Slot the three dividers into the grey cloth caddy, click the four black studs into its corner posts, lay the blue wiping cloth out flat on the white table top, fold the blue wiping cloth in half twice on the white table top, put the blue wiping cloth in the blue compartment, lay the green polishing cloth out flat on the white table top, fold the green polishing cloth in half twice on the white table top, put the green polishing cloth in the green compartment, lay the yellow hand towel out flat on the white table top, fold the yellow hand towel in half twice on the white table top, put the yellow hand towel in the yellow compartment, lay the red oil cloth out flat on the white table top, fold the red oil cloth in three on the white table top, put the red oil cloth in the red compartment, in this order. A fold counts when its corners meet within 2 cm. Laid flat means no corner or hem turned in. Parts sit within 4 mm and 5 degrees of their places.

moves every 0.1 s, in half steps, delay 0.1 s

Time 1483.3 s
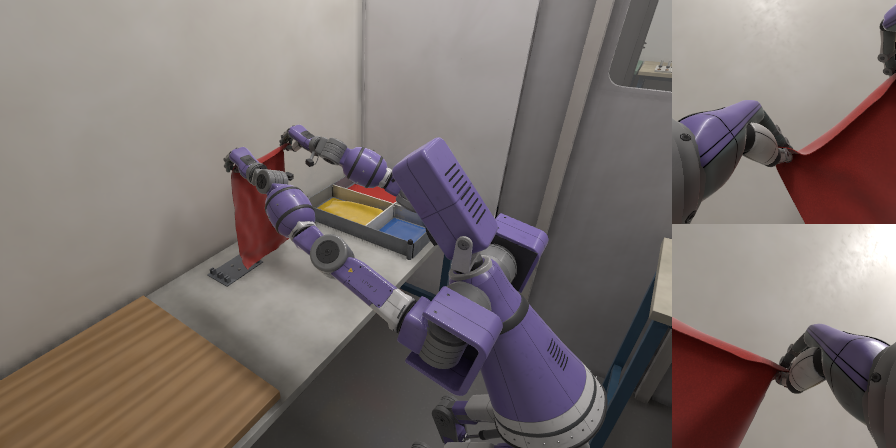C532 R451632593439558554456419538000t516543623i521555625m504549625r487548621e558654538 L418632548444558559540581458000t513460625i520451625m504450626r487453621e495651453

hold
hold
hold
hold
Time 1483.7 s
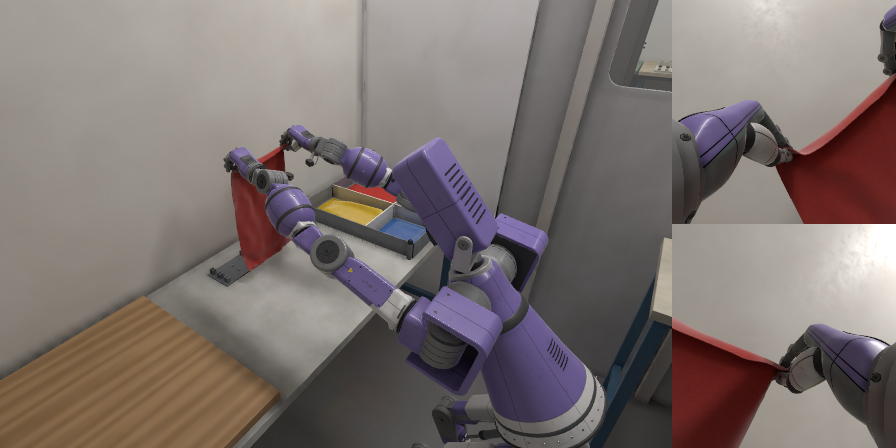C532 R451632593439558554456419538000t516543623i521555625m504549625r487548621e558654538 L418632548444558559540581458000t513460625i520451625m504450626r487453621e495651453

hold
hold
hold
hold
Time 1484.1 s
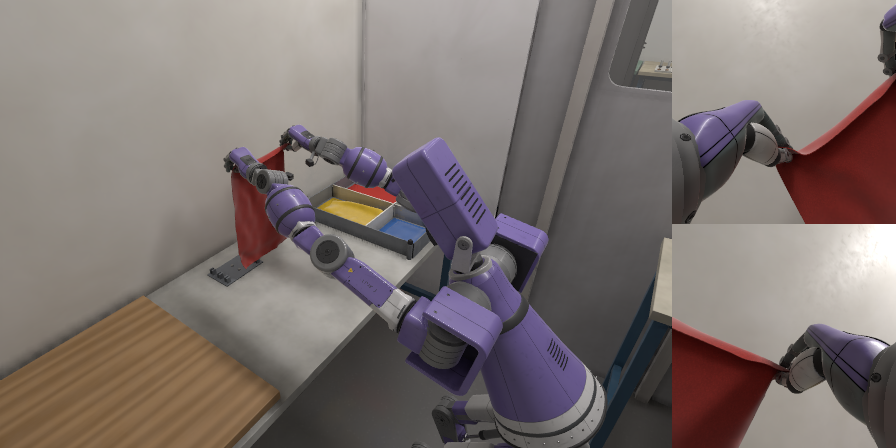C532 R451632593439558554456419538000t516543623i521555625m504549625r487548621e558654538 L418632548444558559540581458000t513460625i520451625m504450626r487453621e495651453

hold
hold
hold
hold
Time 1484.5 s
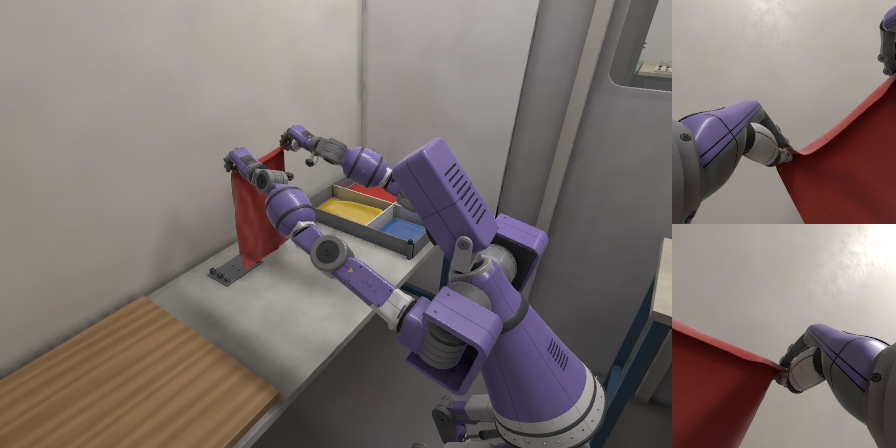C532 R451632593439558554456419538000t516543623i521555625m504549625r487548621e558654538 L418632548444558559540581458000t513460625i520451625m504450626r487453621e495651453

hold
hold
hold
hold
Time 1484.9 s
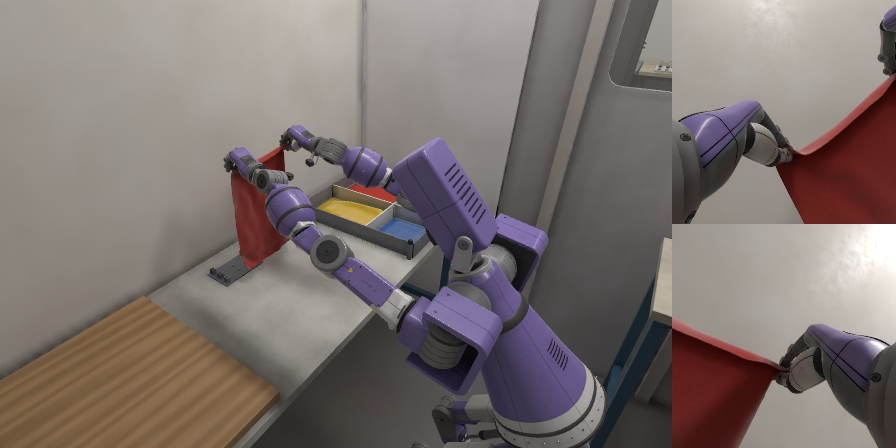C532 R451632593439558554456419538000t516543623i521555625m504549625r487548621e558654538 L418632548444558559540581458000t513460625i520451625m504450626r487453621e495651453

hold
hold
hold
hold
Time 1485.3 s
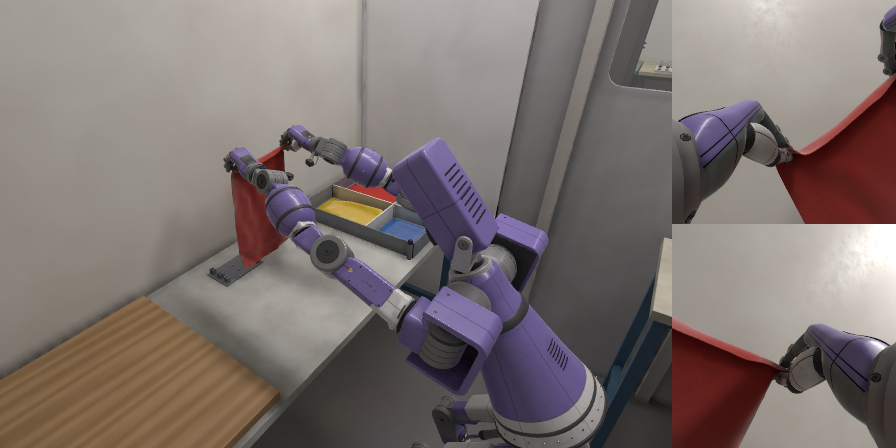C532 R451632593439558554456419538000t516543623i521555625m504549625r487548621e558654538 L418632548444558559540581458000t513460625i520451625m504450626r487453621e495651453

hold
R503508497 L503508497
R508518492 L509516494
R512528489e529520528 L512528491
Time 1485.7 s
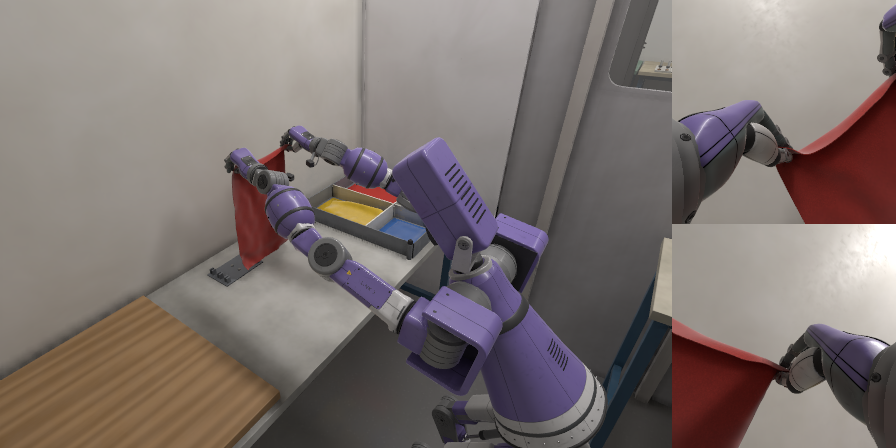C532 R452634592439558554456419538000t516543623i521555625m504549625r487548621e558655538 L418633548444558559540581458000t513460625i520451625m504450626r487453621e493652452

R519536485 L520538487
R526540480498498498500 L529542481498502498500
R531540473497496497500e547522535 L534536476497502497500
R539540471497496495500 L541540472495500495500
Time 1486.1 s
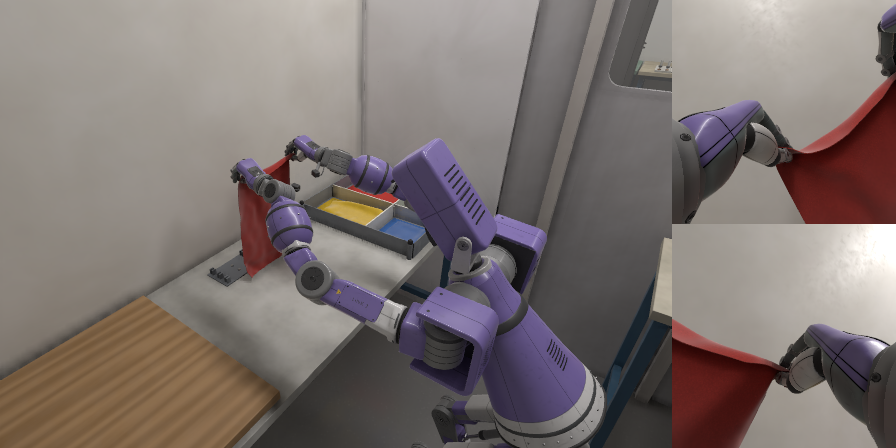C532 R456641588439559553456419538000t516543623i521555625m504549625r487548621e565661545 L423641545445559559540581457000t513460625i520451625m504450626r487453621e486664444

R542540470495496495500 L545544472495500495500
R541540472495496495500 L543542474495500495500e485538460
R541542472495494495500 L541542472495500495500
R539542475495494495500 L539542471495500495500
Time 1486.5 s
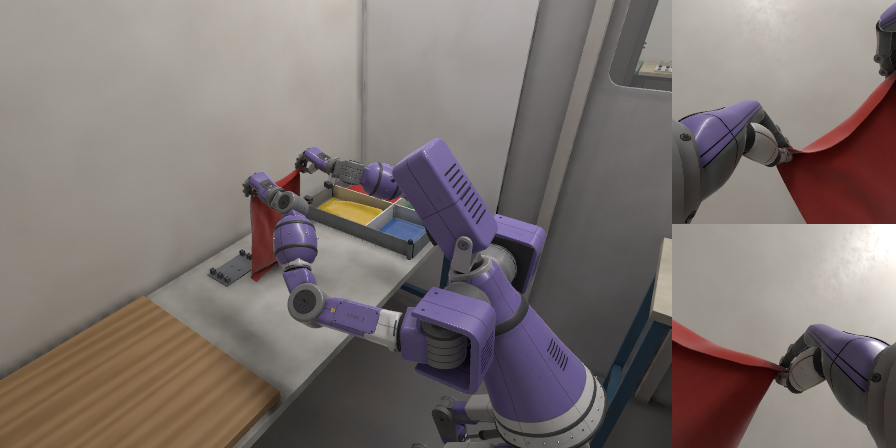C532 R465650582439562550452421539000t516543623i521555625m504549625r487548621e576665552 L433650538446562557543578455000t513459625i520451625m504450626r487453621e481674435

R539544475496494493500 L537548471495502495500
R536542476496492493500 L534546476495502495500
R536544476494492493500 L534546476492500493500
R532544478494492493500 L532544478492500493500e497520476
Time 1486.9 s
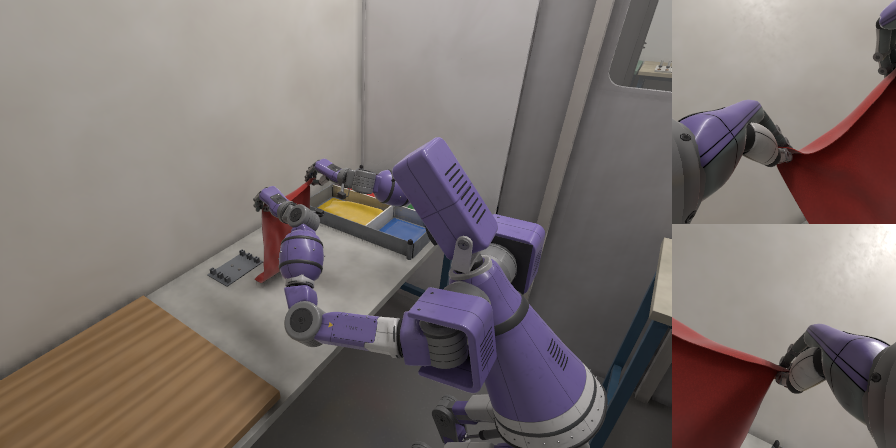C532 R474660576439566545447425538000t516543623i521555625m504549625r487548621e586670556 L441660532449566555545575452000t513459625i520451625m504450626r487453621e480682428

R530546479496490493500 L533546480492500493500
R530546479496490493500 L531548481495500495500
R534550478494492491500 L532550478495500495500
R534546478494492493500 L532546477494500493500
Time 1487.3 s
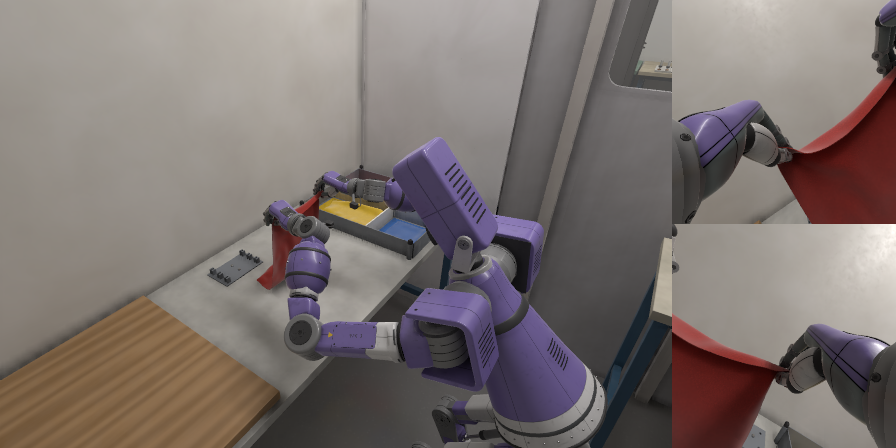C532 R481670571440570539440429537000t516543623i521555625m504549625r487548621e595673558 L448671528451570552548571449000t513459625i520451625m504450626r487453621e479688423

R534550476496492493500 L534548476492500493500e499518478
R534548478496492493500 L530546479493500495500
R532546478494492493500 L529546481493500495500
R534546478494492493500 L533546480494500493500
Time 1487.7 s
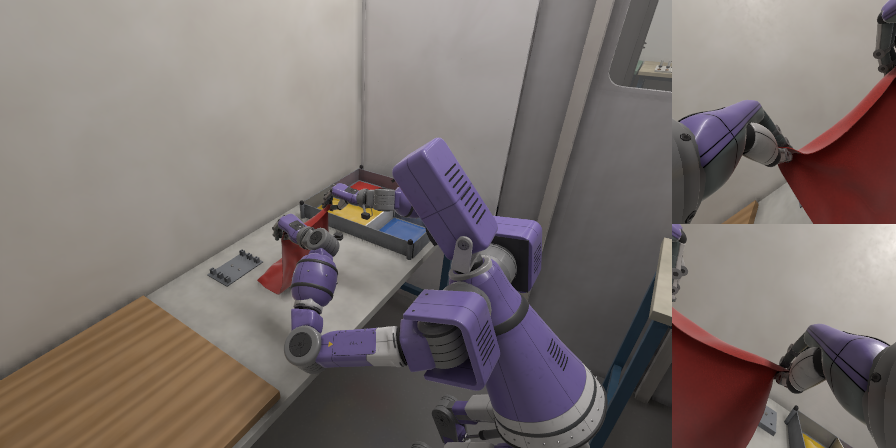C532 R488681566442574533435433536000t516543623i521555625m504549625r487548621e604676559 L455681522454574549551567446000t513459625i520450625m504450626r487453621e480693418

R536544478496492493500 L534546476494500493500
R534544478496490493500 L535548474493500495500
R530544477496492493500 L535548474493500495500
R528544477496494493500 L531544475494500493500e503516477
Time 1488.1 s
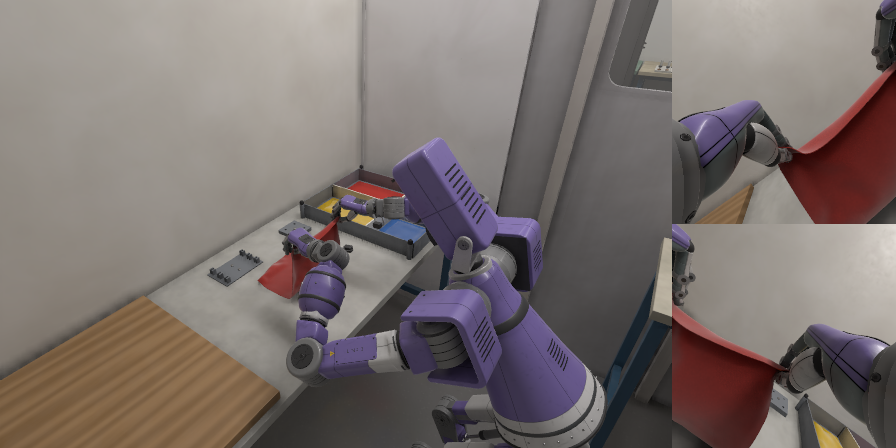C532 R496691561444578527429438533000t516543623i521555625m504549625r487548621e612678559 L463692517457578545553562443000t513459625i520450625m504450626r487453621e481699414

R526538478496496493500 L530540477494500493500
R528534479496500493500 L530536479493500495500
R529534481496502493500 L528534479493500495500
R529536483496502493500 L526532480495500495500
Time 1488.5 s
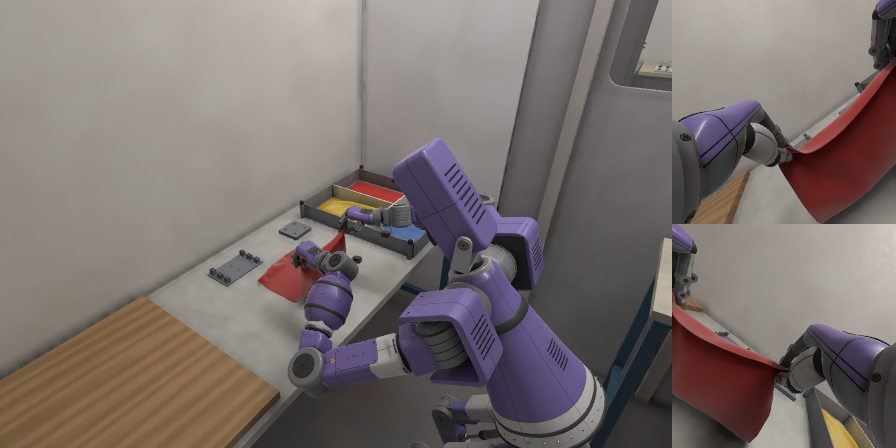C532 R502699556448582524425442534000t516543623i521555625m504550625r487548621e618680558 L470700512460582542556558440000t513459625i520450625m504450626r487453621e482703409

R529536481496500493500 L526534480494500493500
R528534479496500493500 L526532480494500493500
R528534479496500493500 L526532480493500495500
R526536480496500493500 L526532480493500495500e505508487
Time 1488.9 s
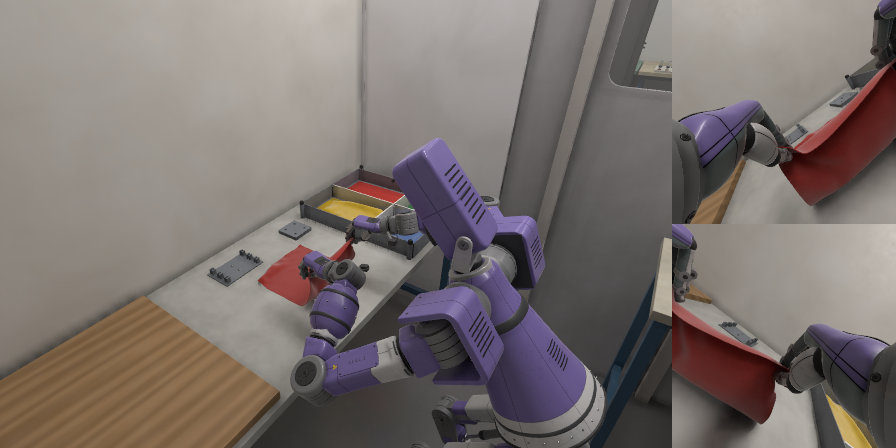C532 R509707551452585522423447535000t516543623i521555625m504550625r487548621e622681557 L476707507464585539558553438000t513459625i520450625m504450626r487453621e484706406

R525534482496502493500 L527534482495500495500
R521528483497502495500 L523528485495500495500
R514520489499500496500 L516522490
R507510494500500498500 L509510496
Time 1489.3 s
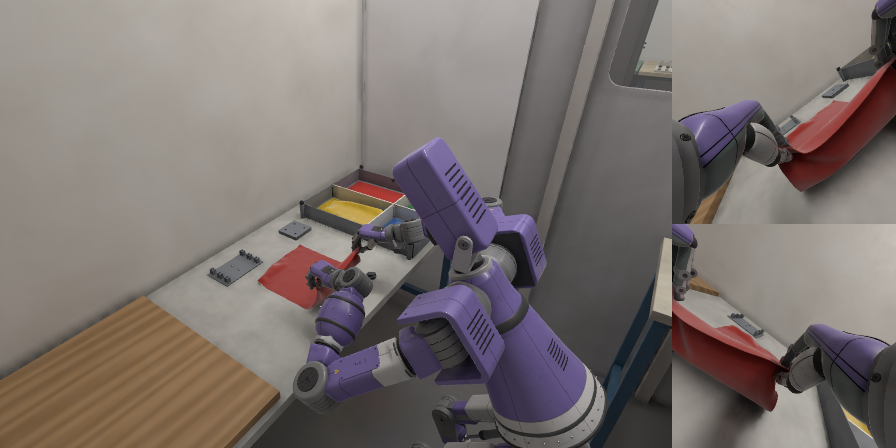C532 R514714547456587520421451537000t516543623i521555625m504550625r487548621e625682557 L481714503467588535560548436000t513459625i520450625m504450626r487453621e485709404

hold
L500500500
R500500500
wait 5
R500486500 L497484503
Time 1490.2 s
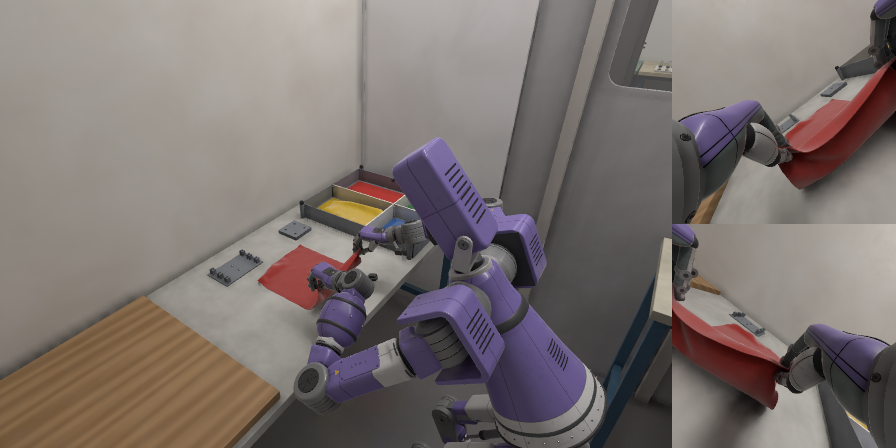C532 R514714547456588520421452537000t516543623i521555625m504550625r487548621e625683556 L482715503467588535560548436000t513459625i520450625m504450626r487453621e486709404

R498468502500500498500 L495464505498500498500
R493448508499502496500 L493448508e483468524
R490434510497502497500 L490436510497500497500
R487426513497502497500e481466508 L488428509497500497500
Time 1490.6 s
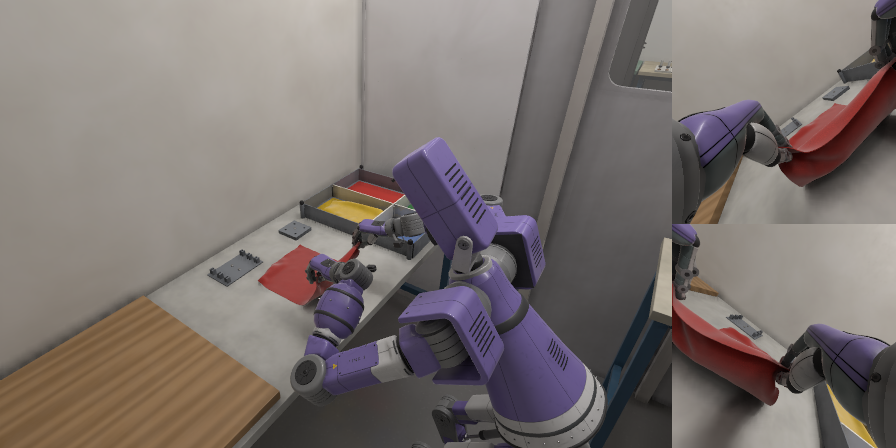C532 R513706548458588520420453538000t516543623i521555625m504550625r487548621e624680557 L480706504468588534560547435000t513459625i520450625m504450626r487453621e484706407

R486426511499502496500 L488426509
R487426507499502496500 L486426509498500498500
R489428507 L486430509497500497500
R485432507499502496500 L486432509495500497500e488450527
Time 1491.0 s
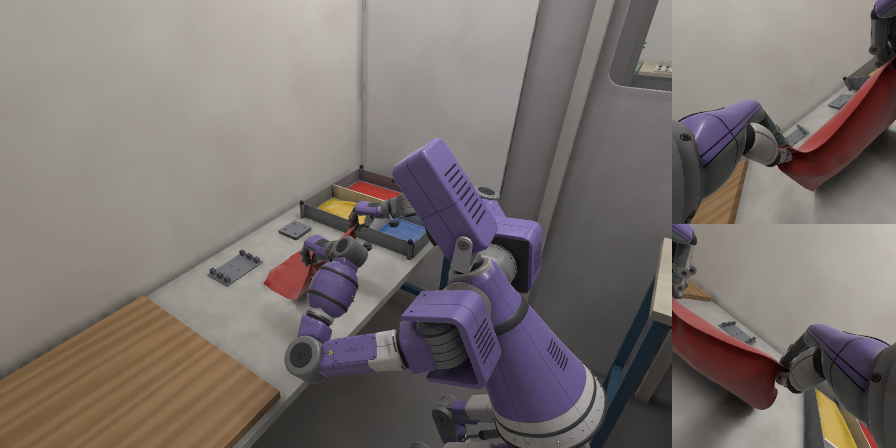C532 R511690550461590520420456540000t516543623i521555625m504550625r487548621e619674559 L478690506470590532561544435000t513459625i520450625m504449626r487453621e480697414

R481436508497502497500 L488436509495500497500
R480438511497502497500 L486436511497500497500
R485442514499502494500 L484440512497500497500
R486438511499502494500 L487438513495500497500
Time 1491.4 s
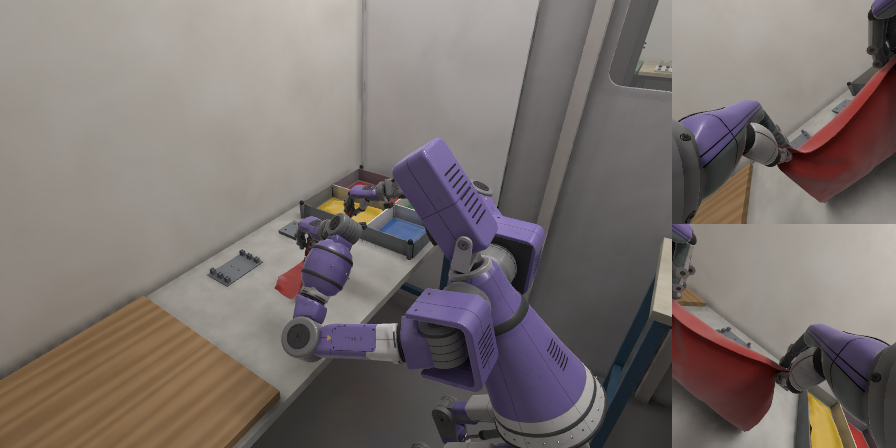C532 R507676552464591519419459542000t516543623i521555625m504550625r487548621e612668559 L475676508472591530563540433000t513459625i520450625m504449626r487453621e478687420

R486438509497502497500 L487442513495500497500
R484436512497502497500 L487438513495500497500
R482438512497502495500 L484438512497500495500
R482440512497502495500 L482442510497500497500
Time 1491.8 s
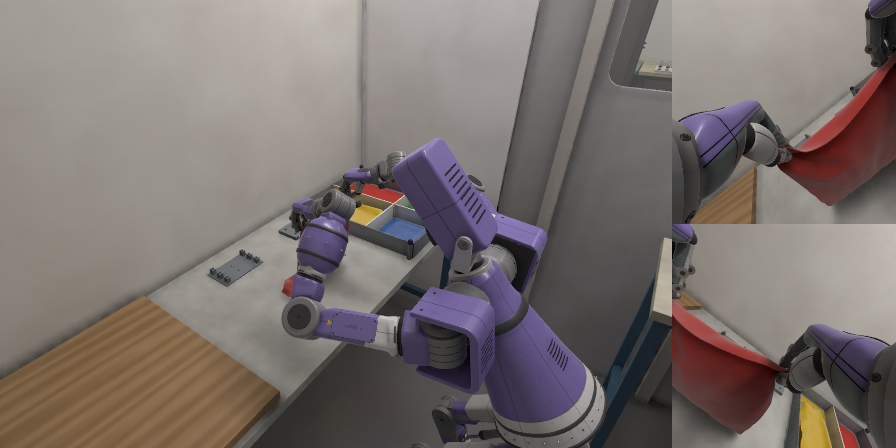C532 R504663555468593517418463544000t516543623i521555625m504550625r487548621e604662559 L472663511475593526564536432000t513459625i520450625m504449626r487453621e478677427

R480444513499502496500 L480446511495500497500e506450519
R478450513499502496500 L478448513
R478456513499502496500 L477452517497500497500
R477456515497502495500 L475456518497500497500
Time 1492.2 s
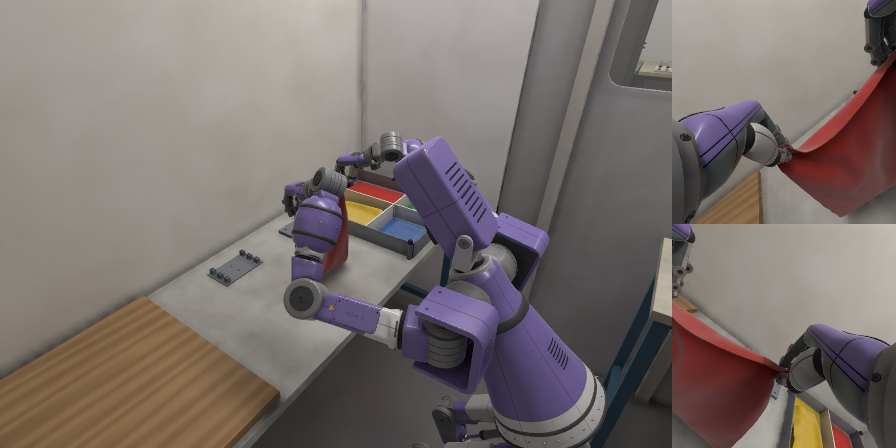C532 R500651557471595516417467545000t516543623i521555625m504550625r487548621e596655557 L467652514478595523564532431000t513459625i520450625m504449626r487453621e480666432

R475452516497502495500 L476454520497500497500
R475454518499502496500 L475454518497500497500
R478458519499502496500 L477456515498498498500
R481466515 L481462515498498498500
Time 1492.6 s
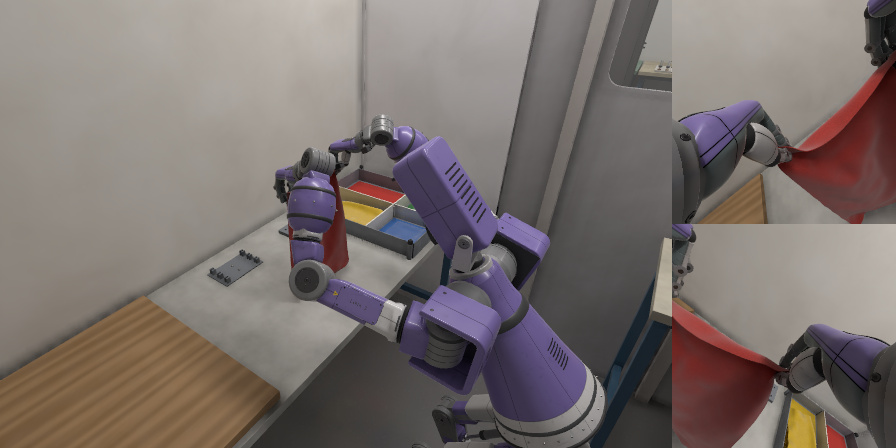C532 R494641561475596514417472547000t516543623i521555625m504550625r487548621e588648553 L462642518481596521566528430000t513459625i520450625m504449626r487453621e483657437

R485476507500500498500 L486476509498500498500
R493488504 L493488504
hold
hold
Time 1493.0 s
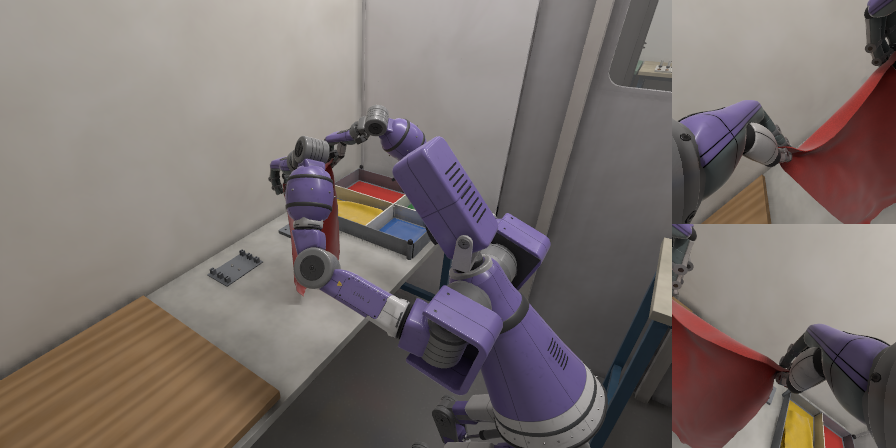C532 R492637563477596513416474547000t516543623i521555625m504550625r487548621e582643550 L459637519483597519566526430000t513459625i520450625m504449626r487453621e486650440

hold
hold
hold
hold
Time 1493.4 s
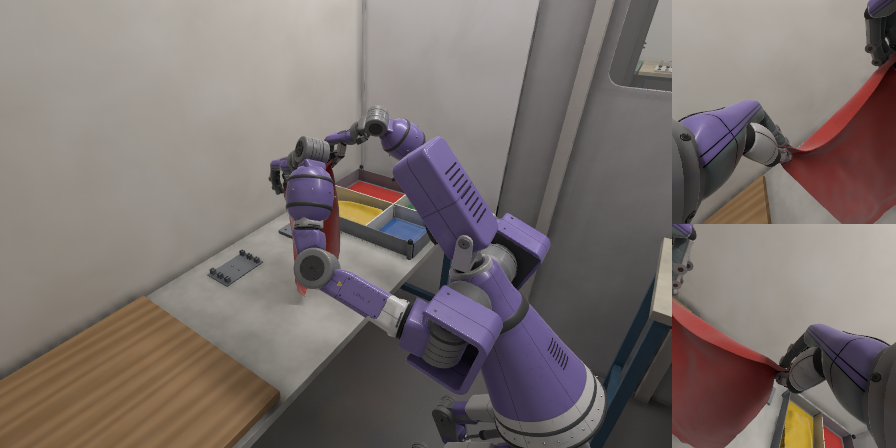C532 R492637563477596514416473547000t516543623i521555625m504550625r487548621e583643550 L460637519482596519566526430000t513459625i520450625m504449626r487453621e486650440

hold
hold
hold
hold
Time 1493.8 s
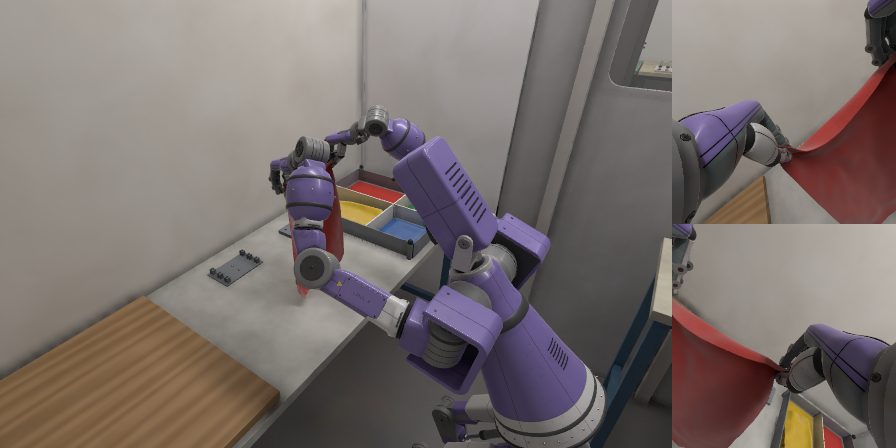C532 R492637563477596514416473547000t516543623i521555625m504550625r487548621e583643550 L460637519482596519566526430000t513459625i520450625m504449626r487453621e486650440

hold
hold
hold
hold
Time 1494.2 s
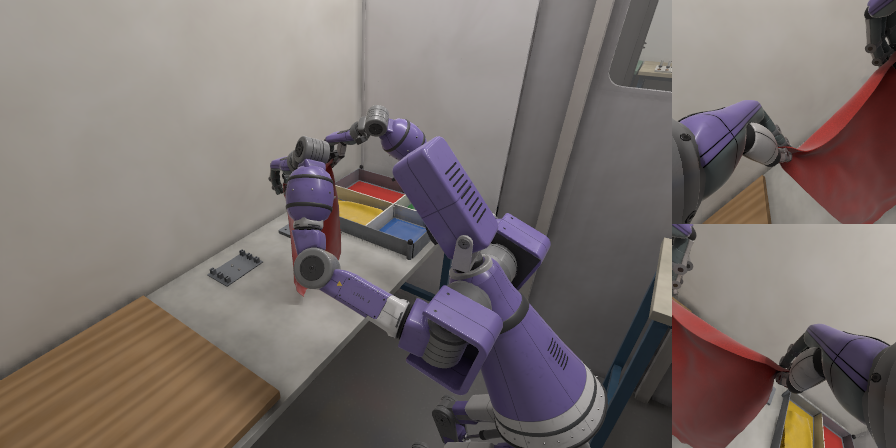C532 R492637563477596514416473547000t516543623i521555625m504550625r487548621e583643550 L460637519482596519566526430000t513459625i520450625m504449626r487453621e486650440

hold
hold
hold
hold
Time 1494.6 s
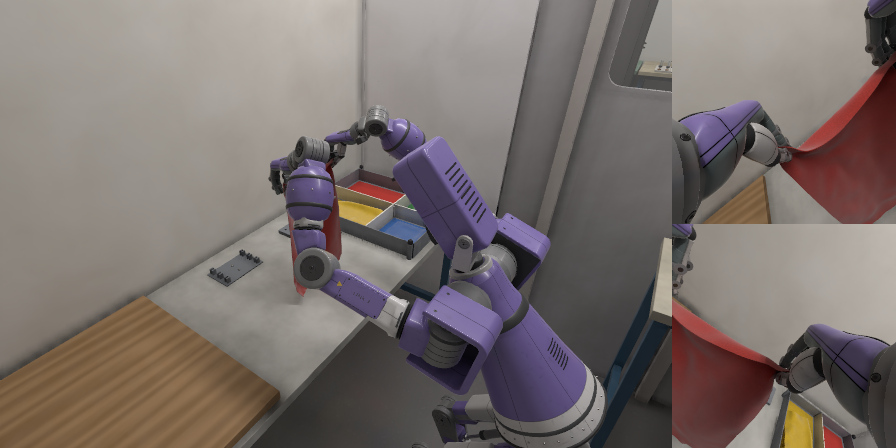C532 R492637563477596514416473547000t516543623i521555625m504550625r487548621e583643550 L460637519482596519566526430000t513459625i520450625m504449626r487453621e486650440

hold
hold
hold
hold
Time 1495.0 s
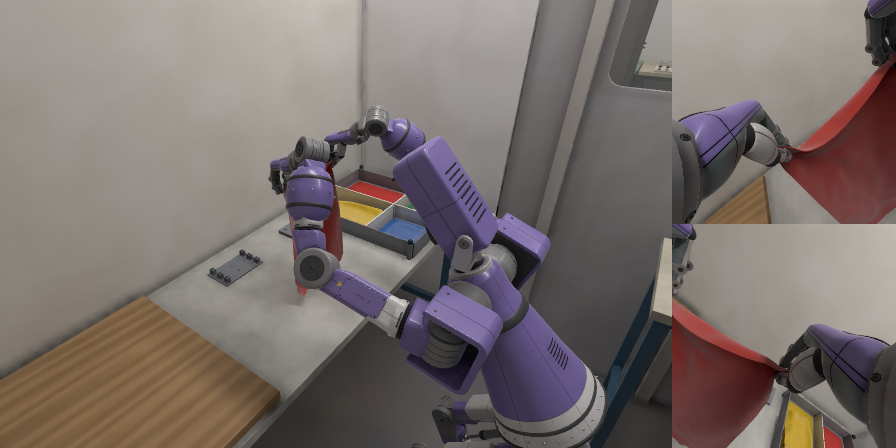C532 R492637563477596514416473547000t516543623i521555625m504550625r487548621e583643550 L460637519482596519566526430000t513459625i520450625m504449626r487453621e486650440

hold
hold
hold
hold
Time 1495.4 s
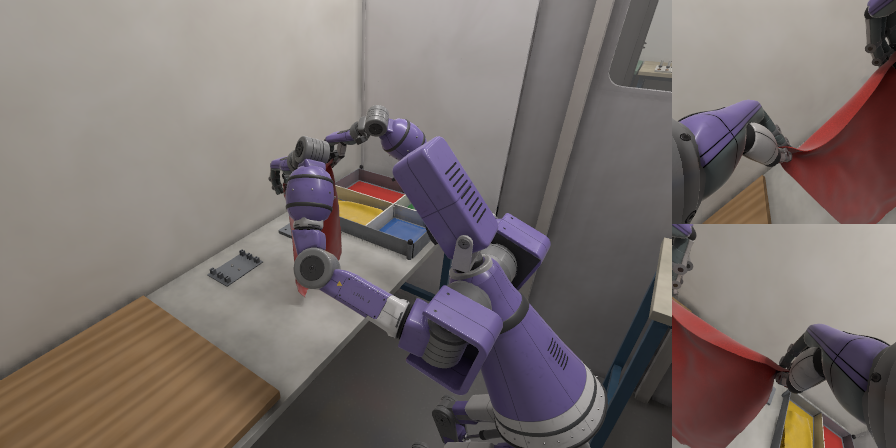C532 R492637563477596514416473547000t516543623i521555625m504550625r487548621e583643550 L460637519482596519566526430000t513459625i520450625m504449626r487453621e486650440

hold
hold
hold
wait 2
R491498506500500502500 L491496506500500502500
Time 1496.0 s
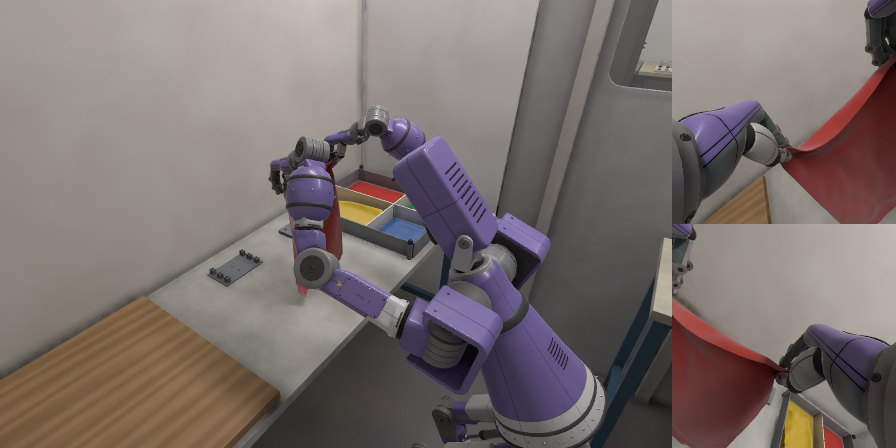C532 R492637563477596514416473547000t516543623i521555625m504550625r487548621e583643550 L460637519482596519566526430000t513459625i520450625m504449626r487453621e486650440

R483498514501498504500 L482492512503500503500
R474500520501496504500 L474488520505500505500
R470500523503496505500 L466484524505500505500
R466496524504494507500 L463484527505500505500
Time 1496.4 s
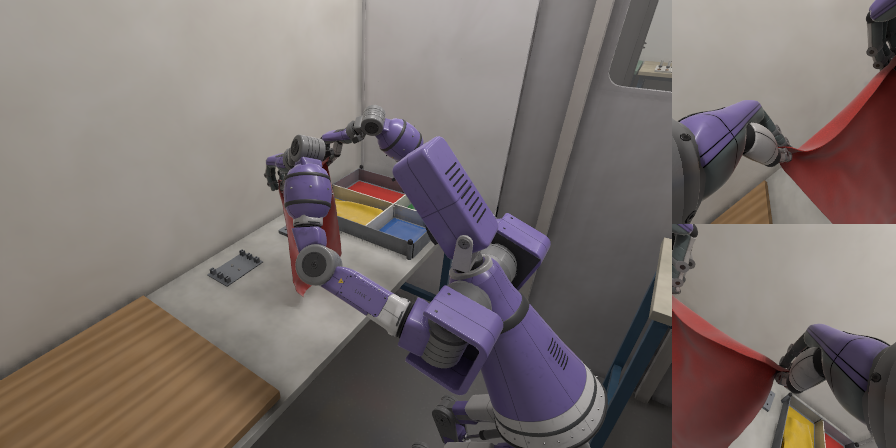C532 R488637566474596514416471546000t516543623i521555625m504550625r487548621e581643549 L455635523480596522565530430000t513459625i520450625m504449626r487453621e487649441

R467494526504494509500 L462486525505500505500
R465496526504496509500 L462486525506500507500
R463498527504496507500 L462484525508500507500
R463498527504494507500 L463484527508500507500
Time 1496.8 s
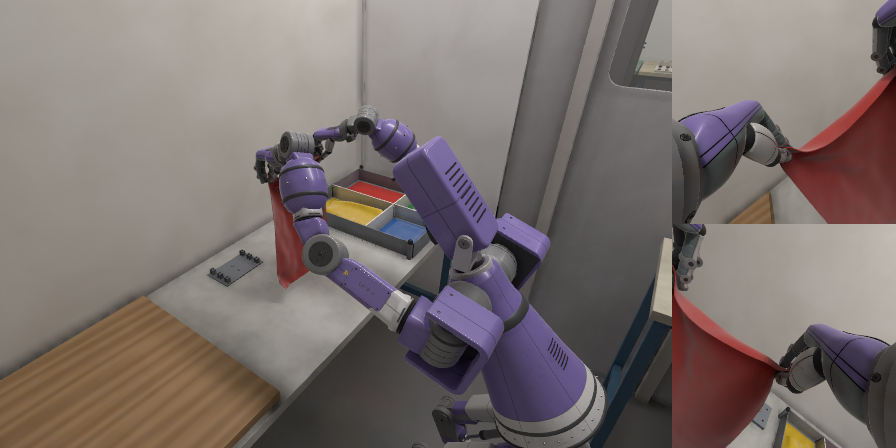C532 R480636572468594515416465542000t516543623i521555625m504550625r487548621e576644547 L447632528476594525564535431000t513459625i520450625m504449626r487453621e491644445

R466498524506494507500 L465486526508500507500
R474498520503496505500 L472488523505500505500
R481496515503498505500 L481490515503500503500
R490496508 L489494507503498503500
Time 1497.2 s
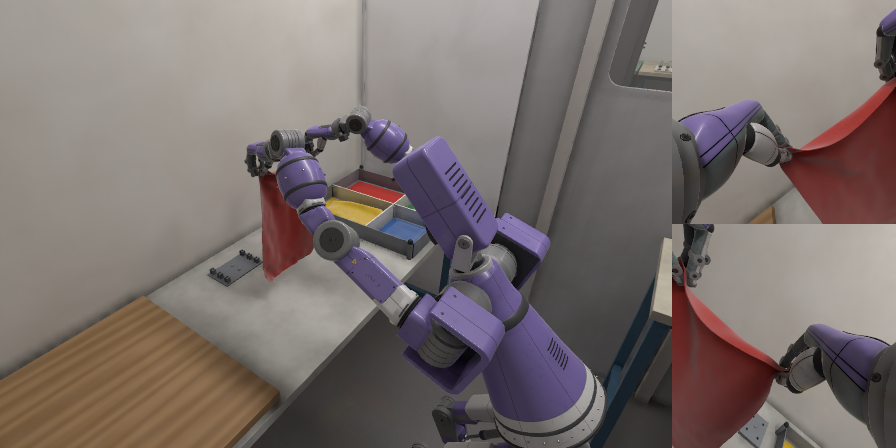C532 R473635577464592516416460538000t516543623i521555625m504550625r487548621e570643544 L440629533474592529563539433000t513459625i520450625m504449626r487453621e497638450

hold
hold
hold
hold
